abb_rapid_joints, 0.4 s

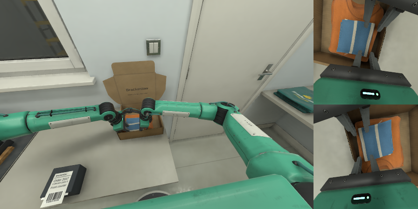R joints 67 23 -83 103 -117 76 -10, 545 29 80, 15 27 -95, 99 -4 15, 26. L joints 84 42 -103 112 75 -58 -16, 547 117 77, 15 -27 -95, -99 -5 -15, 24. Torso joints 631. Base. Camera 138 -11 646, 72 -11 -69, -15 -99 0
T_ROB_R: MoveAbsJ [67.5,22.8,-82.8,103.5,-116.6,75.7,-9.6], vmax, fine, tool0;
T_ROB_R: g_MoveTo 25.8;
T_ROB_L: MoveAbsJ [84.0,42.3,-103.5,111.6,75.0,-57.6,-15.6], vmax, fine, tool0;
T_ROB_L: g_MoveTo 24.4;
Set_torso [630.5];
Set_base [0.0,0.0,0.0];

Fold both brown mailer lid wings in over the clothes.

T_ROB_R: MoveAbsJ [70.4,23.8,-80.3,105.0,-112.1,78.7,-9.9], vmax, fine, tool0;
T_ROB_L: MoveAbsJ [87.4,44.1,-101.2,112.9,80.1,-61.0,-17.7], vmax, fine, tool0;
T_ROB_L: g_MoveTo 28.9;
